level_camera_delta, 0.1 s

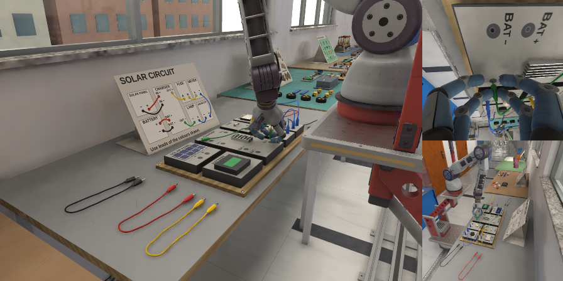R 198 383 980, 19 89 40, -84 -6 53, 22, tips 18 -20 130, 18 18 128, -18 15 146, -18 -7 144. Base. Camera 451, 0 37 93, 100 1 0

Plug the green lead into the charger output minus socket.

R500504500500500500500t500499500i500499500m500487495r500511495
